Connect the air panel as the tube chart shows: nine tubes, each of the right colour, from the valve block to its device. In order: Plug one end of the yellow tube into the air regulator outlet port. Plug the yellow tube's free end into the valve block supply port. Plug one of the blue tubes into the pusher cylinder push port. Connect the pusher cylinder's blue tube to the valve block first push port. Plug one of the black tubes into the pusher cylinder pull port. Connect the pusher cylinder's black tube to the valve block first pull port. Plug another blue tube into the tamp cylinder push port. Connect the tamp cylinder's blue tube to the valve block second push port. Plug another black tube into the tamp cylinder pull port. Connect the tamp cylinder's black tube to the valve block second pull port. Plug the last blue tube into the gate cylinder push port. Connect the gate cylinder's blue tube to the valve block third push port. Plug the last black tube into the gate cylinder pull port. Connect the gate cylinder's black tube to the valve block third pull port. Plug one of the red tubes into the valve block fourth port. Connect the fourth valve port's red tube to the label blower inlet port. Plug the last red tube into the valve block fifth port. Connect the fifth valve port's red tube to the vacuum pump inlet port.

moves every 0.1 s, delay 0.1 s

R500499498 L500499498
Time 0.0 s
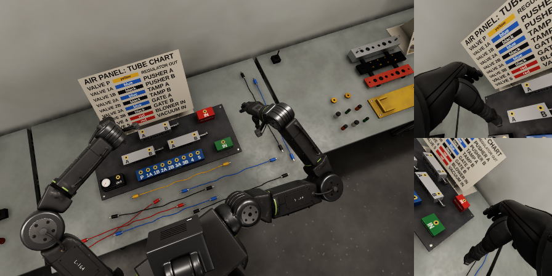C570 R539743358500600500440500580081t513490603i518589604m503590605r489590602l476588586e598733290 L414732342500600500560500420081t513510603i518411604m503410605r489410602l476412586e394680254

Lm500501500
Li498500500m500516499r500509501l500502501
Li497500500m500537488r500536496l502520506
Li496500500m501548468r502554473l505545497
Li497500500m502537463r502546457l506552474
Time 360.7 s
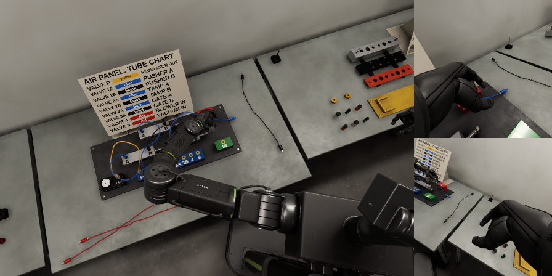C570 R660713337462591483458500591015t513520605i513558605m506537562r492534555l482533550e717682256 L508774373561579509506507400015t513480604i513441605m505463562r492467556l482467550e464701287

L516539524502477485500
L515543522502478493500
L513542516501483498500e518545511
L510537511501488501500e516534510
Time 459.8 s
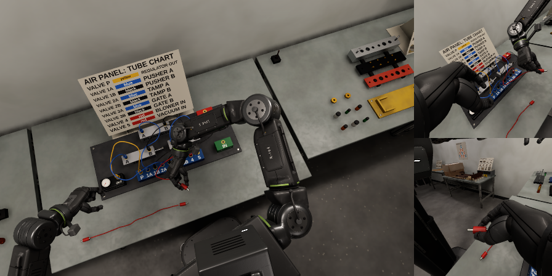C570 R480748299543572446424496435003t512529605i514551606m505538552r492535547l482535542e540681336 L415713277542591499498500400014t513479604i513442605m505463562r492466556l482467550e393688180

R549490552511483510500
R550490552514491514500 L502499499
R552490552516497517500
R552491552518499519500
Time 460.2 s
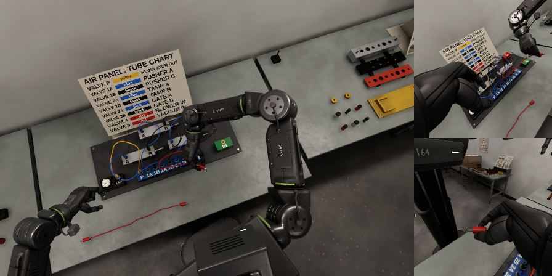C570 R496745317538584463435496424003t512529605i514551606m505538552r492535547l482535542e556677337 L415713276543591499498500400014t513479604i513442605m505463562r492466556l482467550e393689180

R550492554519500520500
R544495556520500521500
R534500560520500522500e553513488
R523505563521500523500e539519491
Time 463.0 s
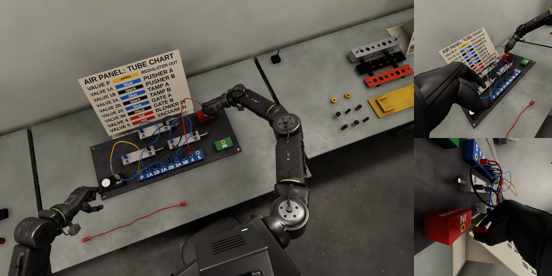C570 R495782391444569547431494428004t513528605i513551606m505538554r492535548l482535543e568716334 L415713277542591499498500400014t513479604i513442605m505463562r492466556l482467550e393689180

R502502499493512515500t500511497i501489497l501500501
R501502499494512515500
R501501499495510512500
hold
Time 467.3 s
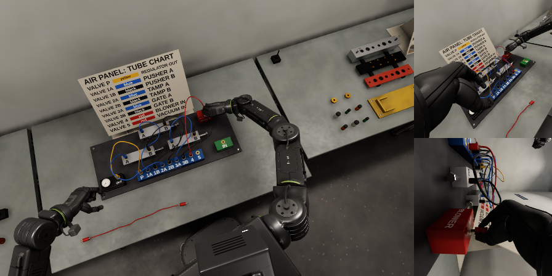C570 R495787391439562549424472441003t510529605i513551606m505538553r491536547l482535543e568726330 L415713276542591499498500400014t513479604i513442605m505463562r492466556l482467550e393689180

hold
hold
R500501499
R499500498t505514496i502487496
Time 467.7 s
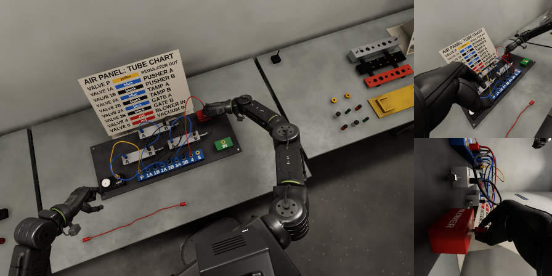C570 R495787391438562549424472441003t510529605i513551606m505538553r491536547l482535543e568726330 L415713277542591499498500400014t513479604i513442605m505463562r492466556l482467550e393689180

R499499498t502505499i501495499
Rt500499500i500501500
Rt500499500i500501500
Rt500498500i499502500
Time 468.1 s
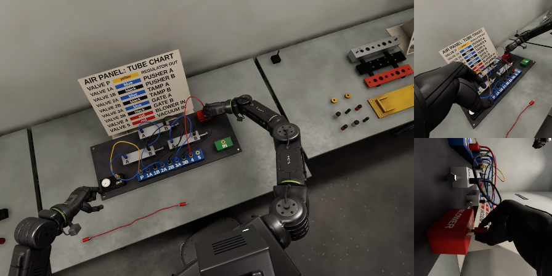C570 R495787391439562549424472441005t509527605i513552606m505538553r491536547l482535543e569726330 L415713277542591499498500400014t513479604i513442605m505463562r492466556l482467550e393689180

Rt501498500i500502500
Rt501495499i499505499m500500501r500499501l500500501
Rt503494499i500504499m500501503r500500503l500499503
Rt503496499m500499506r500499504
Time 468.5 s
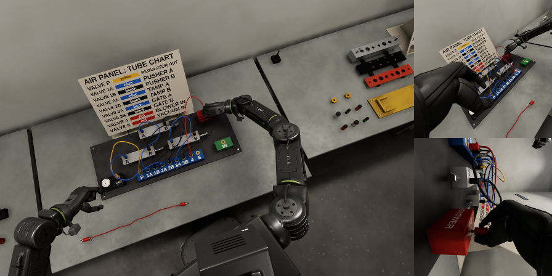C570 R495787391439562549424472441010t510524605i513555606m505538553r491536548l482535544e569726330 L415713277542591499498500400014t513479604i513442605m505463562r492466556l482467550e393689180

Rt502499500i500501500m500497505l501499504
R501498499501500499500m500499505r501498504l500500503
R500493499504500494500m500500504
R499487499508500489500i500499500r500499503
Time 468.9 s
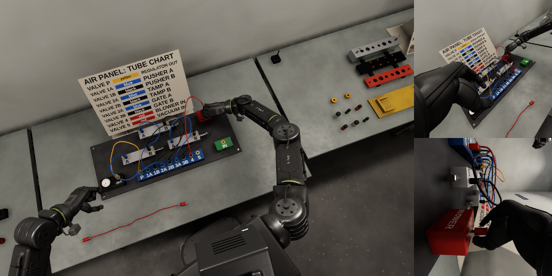C570 R495787391439562549424472441013t512521604i513558605m505536559r492534553l482534548e569725330 L415713277542591499498500400014t513479604i513442605m505463562r492466556l482467550e393689180

R498482498511500484500r500500502l501499502
R499481498512500484500m500500501e513466509
R500485498509500488500m500500501r500500501
hold
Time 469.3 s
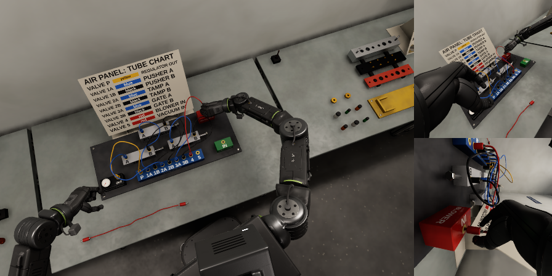C570 R494782391450565557421492439012t512522605i513557605m505536562r492534555l482533550e575715333 L415713277542591499498500400014t513479604i513442605m505463562r492466556l482467550e393689180

hold
hold
hold
hold
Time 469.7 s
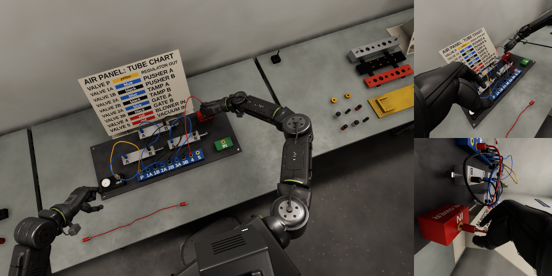C570 R494781391452565558421497439012t512522605i513557605m505536562r492534555l482533550e575714333 L415713277542591499498500400014t513479604i513442605m505463562r492466556l482467550e393689180

Rt500503499i500497499
Rt501510497i501489497m500500499r500500499l500500499
Rt500503499i500497499m499500500r499500500l499500500
Rt501509498i502491498m500500499r500500499l500500499
Rt501515495i502486495m500500497r500500497l500500498
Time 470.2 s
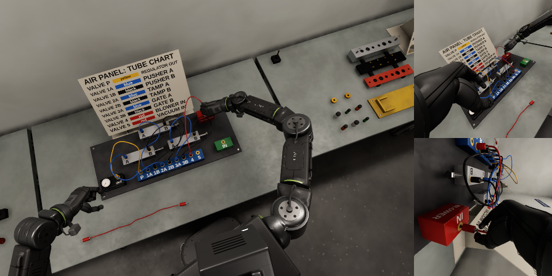C570 R494781391452566558421497439003t513528603i513551604m505536562r491534555l482533550e575714333 L415713277542591499498500400014t513479604i513442605m505463562r492466556l482467550e393689180

Rt502520493i503481492l501501498
Rt499495503i499505503m500500501r500500501l500500501
Rt499497501i499502501
Rt499507498i498493498m500500501r500501500l501500500
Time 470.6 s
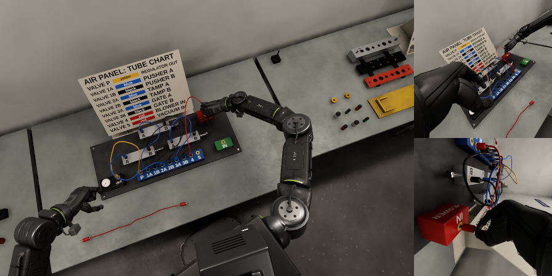C570 R494781391452566558421497439000t513531603i515547604m505536561r492533554l482533549e575714333 L415713277542591499498500400014t513479604i513442605m505463562r492466556l482467550e393689180

Rt502520491i502480490m500500497r500500497l501500498
Rt502521491i503480490m500500497r500500497
Rt500502500i500499500m500500502r500500502l500500501
Rt501511496i501491496m500500501r500500501l500500501
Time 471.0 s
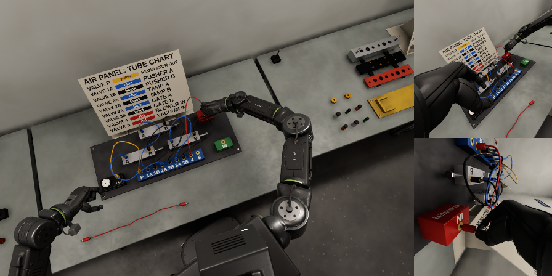C570 R494781391452566558421497439000t513533603i515544604m505536560r492534553l482533548e575714333 L415713277542591499498500400014t513479604i513442605m505463562r492466556l482467550e393689180

Rt503519491i503483491m500500498r500501499l500501499
R501501499t503521490i503482490m500500497r500500498l500500498
R501503499m500500497r500500498
R502505499t503520491m500500497r500500498l500500498
R502506499r500500498
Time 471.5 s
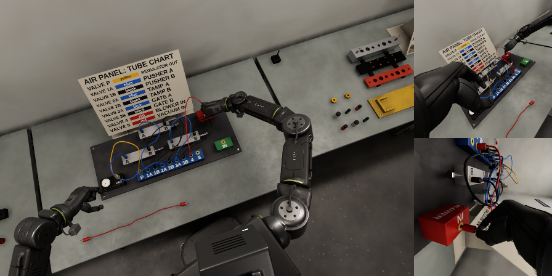C570 R495782391452565558421497439000t513534603i515543603m505536558r492534552l482533547e575714333 L415713277542591499498500400014t513479604i513442605m505463562r492466556l482467550e393689180

R502507500i503482491m500500497r500500498l501501498
R502507501t503520490r500500498l500501498
R503509501m500500498r500500498
R503509501i504481490m500501498r500501498l500500498
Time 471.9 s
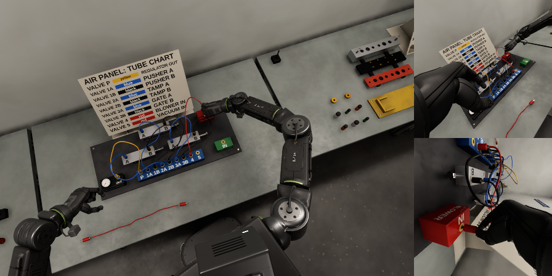C570 R495782390452565559421496439000t512535603i514543604m505537555r492534550l482534545e574715333 L415713276542591499498500400014t513479604i513442605m505463562r492466556l482467550e393689180

R503510501l500501499
R503511501
Rt503521490r499501499
hold
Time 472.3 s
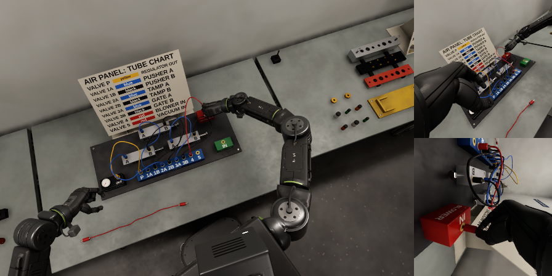C570 R495783391451565559421496439000t512534603i514543604m505538553r492535548l482535543e574716333 L415713276542591500498500400014t513479604i513442605m505463562r492466556l482467550e393689181

hold
Rr500501500
hold
hold
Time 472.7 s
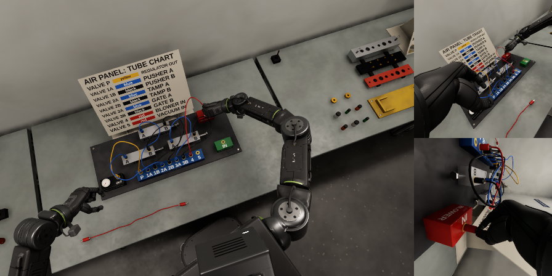C570 R495783391451565559421496439000t512535603i514543604m505538553r491536547l482535543e574716332 L415713276542591499498500400014t513479604i513442605m505463562r492466556l482467550e393689181

R500502500
R499498499
R499497499t502515494i502487494m500500502r500499501l500499501
R501496498t501503499i500498499m500500504r500497503l500499503 L502501500
R506488491t499489501i497512501m500498507r500498507l500499504 L508512499
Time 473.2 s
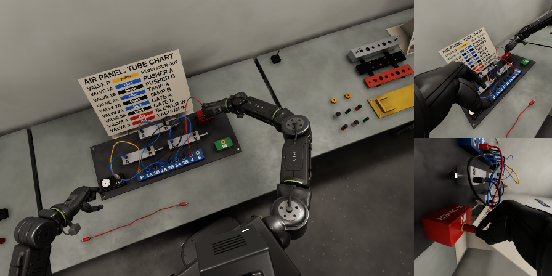C570 R495782391452565558421496439000t514534604i518543604m505538554r492535548l481535544e575715333 L415713277542591499498500400014t513479604i513442605m505463562r492466556l482467550e393689181

R512479485t498486501i495517502m500498507l501498505 L515525500
R514467483498499499500t499485501i496517501m500500506 L523540501500499499500
R514461484496498497500t500492500i499508500m500501503r500500502 L528549501501498497500e500508500
R514454483491496492500t500498500i500501500l500500501 L531555502501497495500
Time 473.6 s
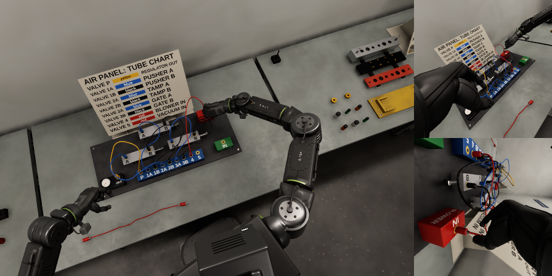C570 R499774386452567557421497438016t512520604i512560605m505537562r492534554l482533549e583707332 L421724277543590500499500400014t513479604i513442605m505463562r492466556l482467550e393691180

R516450479486495487500r500500501l500500501 L531558502501496493500
R521450473481493482500 L531560502501495492500
R526453468479493479500e510459496 L532561502502494491500
R529457465479493478500e510470494 L532561502502494490500e496515515
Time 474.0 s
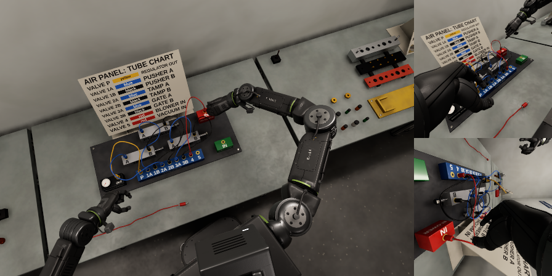C570 R503760379459580544425497434015t512520604i513559606m505537562r492534555l482533550e586695331 L430741279550587502504500400014t513479604i513442605m505463562r492466556l482467550e393694181

R530462465480494478500e510482494 L533561502502493490500
R528467468483495481500 L532560502503493490500
R524473472487496484500 L532561502503494491500
R516482481491497490500 L533561502503494491500
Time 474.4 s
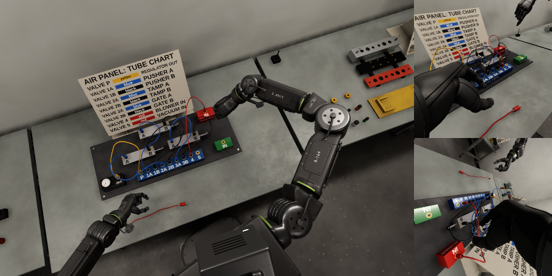C570 R514748366479595521429500430015t512520604i513559606m505537562r492534555l482533550e592686328 L442764280560580509512502401014t513479604i513442605m505463562r492466556l482467550e391702189

R508490489 L532560502503495491500
L530557501503495492500
L526553502502495493500
L522547501502496495500
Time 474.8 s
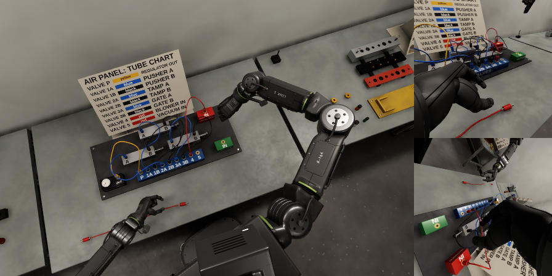C570 R516745363483597517430500429015t512520604i513559606m505537562r492534555l482533550e593685328 L452781281566574513516503401014t513479604i513442605m505463562r492466556l482467550e393715193

L517540501501497497500
L510527500
hold
hold
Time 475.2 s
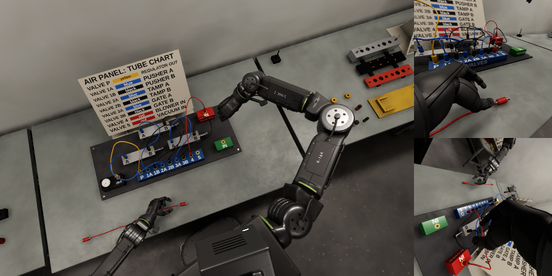C570 R516745363483597517430500429015t512520604i513559606m505537562r492534555l482533550e592685328 L457794281569571516519503402014t513479604i513442605m505463562r492466556l482467550e400730193

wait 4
L500500499
L499500499
hold
hold
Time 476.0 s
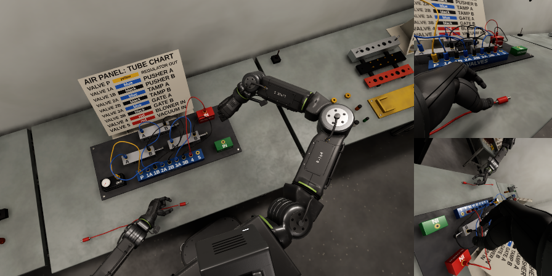C570 R516745363483597517430500429015t512520604i513559606m505537562r492534555l482533550e592685328 L457794282569571516520503402014t513479604i513442605m505463562r492466556l482467550e400730193

hold
L512504501
L523509503500499500500
L530516505
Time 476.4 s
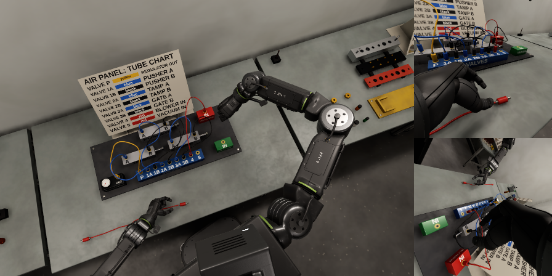C570 R516745363483597517430500429015t512520604i513559606m505537562r492534555l482533550e592685328 L459795282569571516519503402014t513479604i513442605m505463562r492466556l482467550e400731193

L529519505
L522521503
L514522501
L507519500
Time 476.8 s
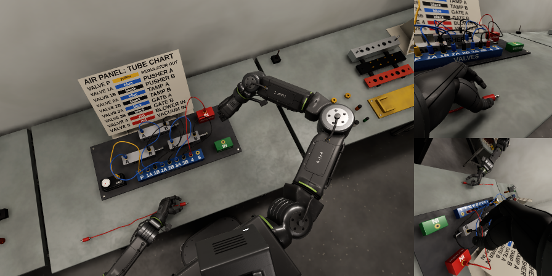C570 R516745363483597517430500429015t512520604i513559606m505537562r492534555l482533550e592685328 L468801284569571516520503402014t513479604i513442605m505463562r492466556l482467550e407741194

L502516499
L501509499
hold
L500502499500500501500
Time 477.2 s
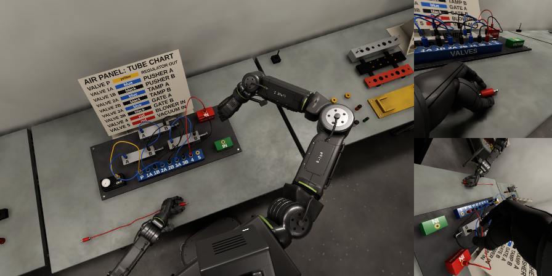C570 R516745363483597517430500429015t512520604i513559606m505537562r492534555l482533550e592685328 L469806284569571517520503402013t515479604i513442605m505463562r492466556l482467550e410745195

Lt498498500i500502500
Lt498496500i500504500
hold
Li500505500
Lt498496500i500505500
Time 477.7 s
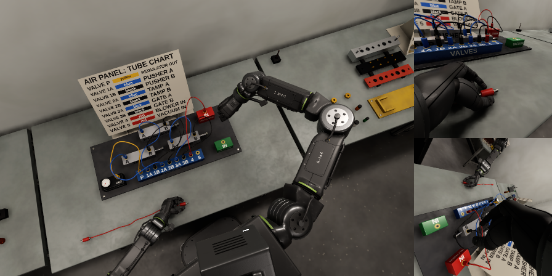C570 R516745363483597517430500429015t512520604i513559606m505537562r492534555l482533550e592685328 L469806284568571517520503402010t515476604i513445605m505463562r492466556l482467550e410745195

Li500505500
Li500506500
Lt497496500i500507500
Lt498496500
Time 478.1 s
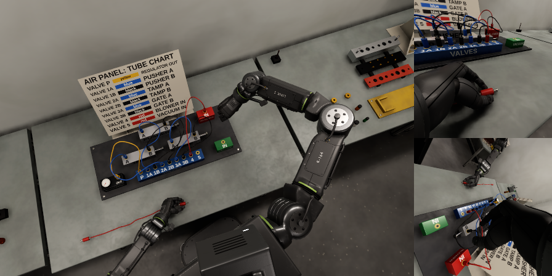C570 R516745363483597517430500429015t512520604i513559606m505537562r492534555l482533550e592685328 L469806284568571517520504402006t515474605i513448606m505463562r492466556l482467550e410745195

Lt498496499i500507498
Lt499491497i502512495m500500498r500500498l501500498
Lt500486494i503517492m500500497
Lt500485494r500500497
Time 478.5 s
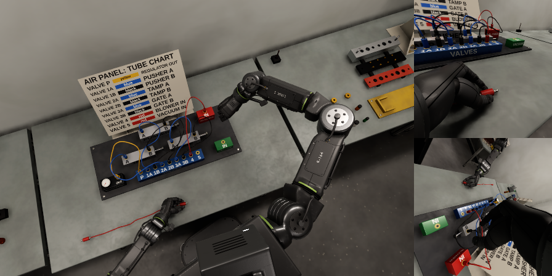C570 R516745363483597517430500429015t512520604i513559606m505537562r492534555l482533550e592685328 L469806284568571517520504402004t515473604i514451606m505463560r492466554l482467549e410745194

L500502499t499484495i502516494m500500497l501500498
L500502499t499485495m500500497r500500498
Lr500500498l501500498
hold
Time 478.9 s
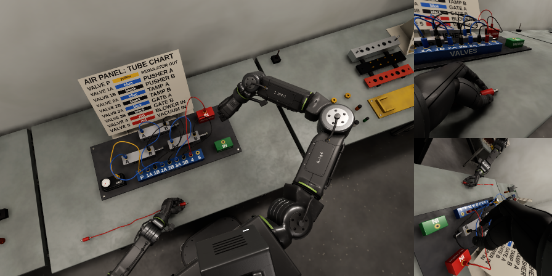C570 R516745363483597517430500429015t512520604i513559606m505537562r492534555l482533550e592685328 L469806284568571517520504402003t515473604i513452606m506463557r492466552l483467547e410745195

Lm500500498r500500498l500500498
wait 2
L506490503m500500498r500500498l500500498
L513478508499500502500
L521466516499504508500
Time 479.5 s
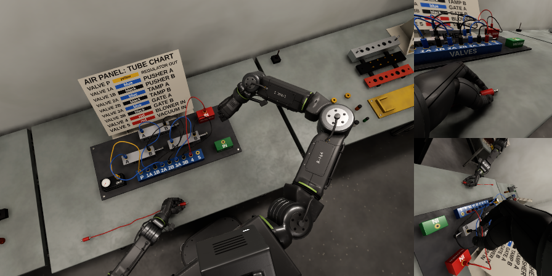C570 R516745363483597517430500429015t512520604i513559606m505537562r492534555l482533550e592685328 L470803285568572516520503402004t514473604i513451606m506463554r492466549l482467544e410746195

L524463520497509516500i502514495m500499498r500499499l500499499
L523466524497514523500t501484495i503516494e493493551
L522471525497517526500
L519478526498519528500r500499499l500499500
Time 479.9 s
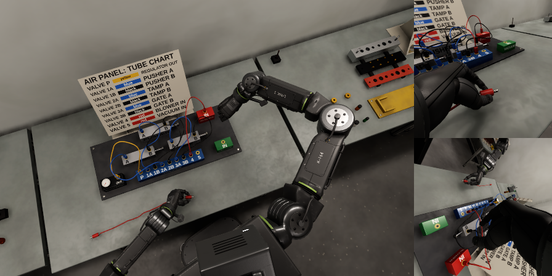C570 R516745363483597517430500429015t512520604i513559606m505537562r492534555l482533550e592685328 L478793292552585507507503400004t514473604i514451606m506462552r492466548l482466543e409745208

L518482526499520528500
L516486526501520528500
L515489526503520527500
L514491526505520527500r499499499l500499499
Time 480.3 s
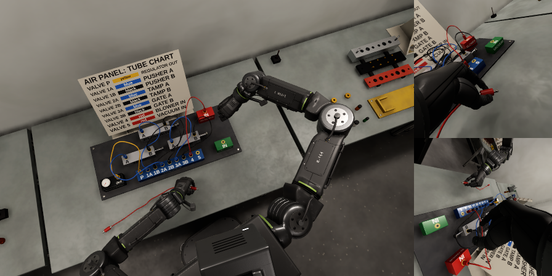C570 R516745363483597517430500429015t512520604i513559606m505537562r492534555l482533550e592685328 L482788301523597499483502401004t514473604i514451606m506462552r492465547l482466543e411741229

L514492526506520527500
L514493526508520527500
L514494526509519526500e520483544
L514494526511519526500
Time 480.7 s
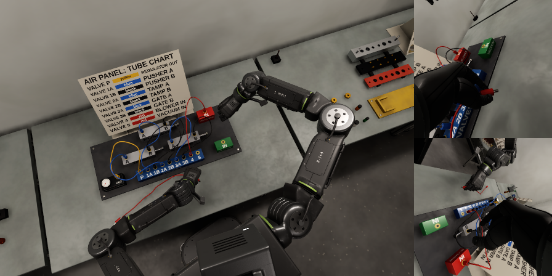C570 R516745363483597517430500429015t512520604i513559606m505537562r492534555l482533550e592685328 L486786310492600505460501408004t514473604i514451606m506462552r491464547l482465542e418736244

R500499498 L513494526513519525500
L513495526514519525500
L511496527516519524500
L508498530517518523500
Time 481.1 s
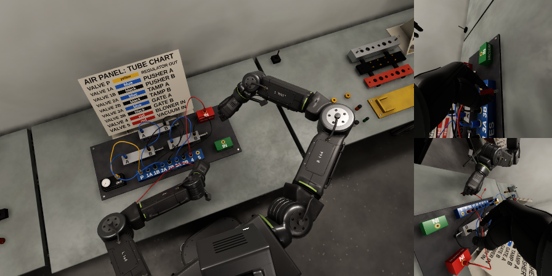C570 R516745363483597517430500429015t512520604i513559606m505537562r492534555l482533550e593685328 L490785321467591524441500419004t514473604i514451606m506462552r491464547l482465542e425732255

L505501533518517522500
L499505536517512519500t502485495e519496516
L494508536515506516500
L490508532510502510500
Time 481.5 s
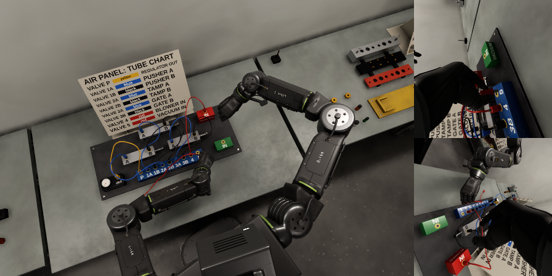C570 R516745363483597517430500429015t512520604i513559606m505537562r492534555l482533550e593685328 L490786333453575547429499430004t515473604i514451606m506462552r491464547l482465542e431730261

L489507525
L492505515
hold
Lt501486496i501514495
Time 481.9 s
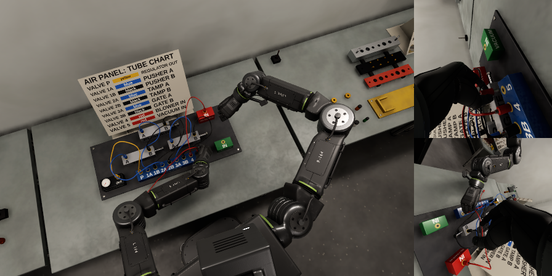C570 R516745363483597517430500429015t512520604i513559606m505537562r492534555l482533550e593685328 L487788341450571550429499430004t515473604i514451606m506462552r491464547l482465542e434730262

Lt501491498i500509497
Lt501493498i500508497m500501501r500500501l500500501
Lm500501502
Ll501501501
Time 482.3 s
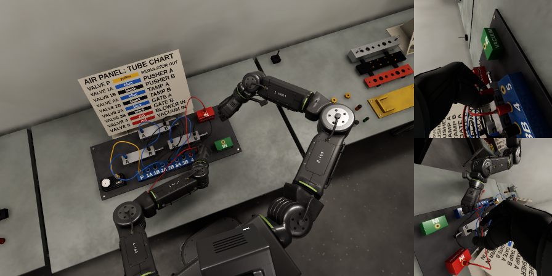C570 R516745363483597517430500429015t512520604i513559606m505537562r492534555l482533550e593685328 L487788341450571550429500430004t516473605i513451606m506462553r491464547l481465543e434731262

Lt499492498r500500501l501501501
hold
hold
hold
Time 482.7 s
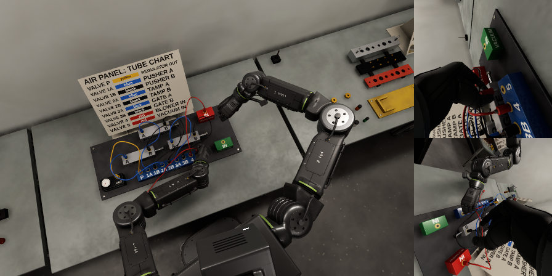C570 R516745363483597517430500429015t512520604i513559606m505537562r492534555l482533550e593685328 L487788341450571550429500430004t516473605i513451606m506463554r491464548l482466544e434731262

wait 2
L500502499498500505500
L500504500495500509500
L500506500495500509500e513502505
L500506500t498491497e510508500
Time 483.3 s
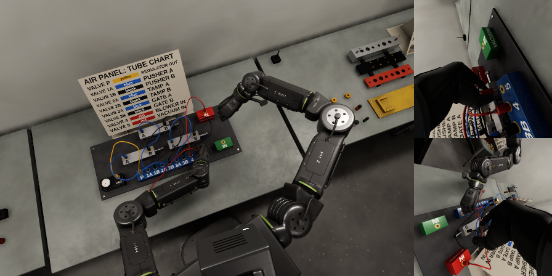C570 R516745363483597517430500429015t512520604i513559606m505537562r492534555l482533550e593685328 L487789341446569548429493430004t516473605i513451606m506463554r491464548l482466544e436730264

L500506499499500502500t498492498e506512495
L500505498e504512495
L500504498e504511495
L500503498e503510495
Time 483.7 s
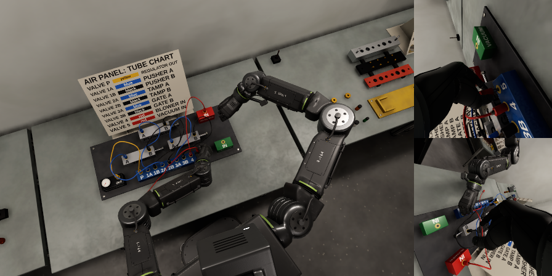C570 R516745363483597517430500429015t512520604i513559606m505537562r492534555l482533550e593685328 L487791341444569547429490430004t515473605i513450606m506463554r491464548l482466544e438734262

L500502499e503507496
hold
Lt501491497
Lt501490497i502511497
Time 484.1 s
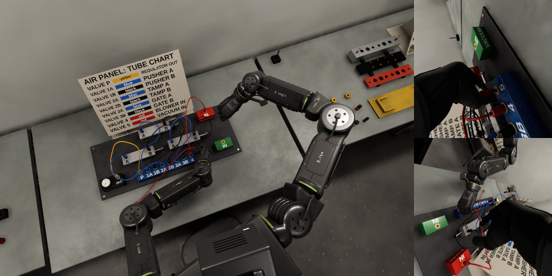C570 R517745363483597517430500429015t512520604i513559606m505537562r492534555l482533550e593685328 L487791341444568547429490430004t514473605i513450606m506463554r491464548l482466544e438735261

Lt501488496i502512496m500500499r500500499
Lt501487496i502514495l500499499
L499501498t502485495i503516494
L499502498t502484495i503517494m500499499
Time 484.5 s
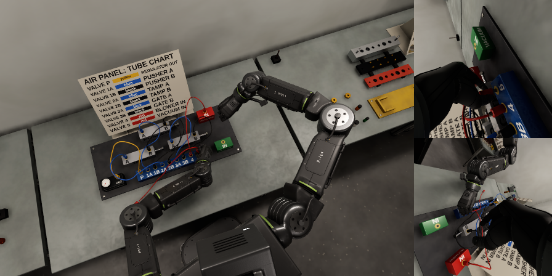C570 R516745363483597517430500429015t512520604i513559606m505537562r492534555l482533550e592685328 L487792341444568547429490430003t514473604i513450606m506463553r491464548l482465543e438736261

L498504497
L498505498r500499499
hold
hold
